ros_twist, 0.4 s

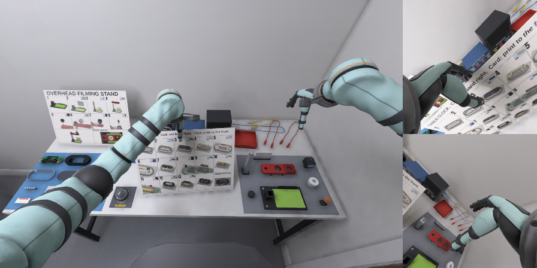R 476 -293 1215, 0 0 -100, 100 0 0, 81, tips 13 -10 103, 18 89 104, 3 89 105. L 532 83 1060, -24 -2 -97, -97 -7 24, 50, tips 13 -8 104, 18 -71 105, 4 -71 105. Base. Head 0 49. Camera 71 -1 1589, 66 0 -75, 0 -100 0

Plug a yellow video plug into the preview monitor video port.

right_twist: {linear: {x: 0.001, y: -0.001, z: -0.001}, angular: {x: 0.00, y: 0.00, z: 0.00}}
right_gripper: {position: 0.081}
right_thumb: {thumb_x: 0.000, thumb_y: 0.000, thumb_z: 0.000}
right_index: {index_x: 0.000, index_y: 0.000, index_z: 0.000}
right_middle: {middle_x: 0.000, middle_y: 0.000, middle_z: 0.000}
left_twist: {linear: {x: -0.010, y: 0.000, z: -0.037}, angular: {x: 0.00, y: 0.00, z: 0.00}}
left_gripper: {position: 0.050}
left_thumb: {thumb_x: 0.000, thumb_y: 0.000, thumb_z: 0.000}
left_index: {index_x: 0.000, index_y: 0.000, index_z: 0.000}
left_middle: {middle_x: 0.000, middle_y: 0.000, middle_z: 0.000}
cmd_vel: {linear: {x: 0.000, y: 0.000}, angular: {z: 0.000}}
head: {pan: 0.00, tilt: 0.00}
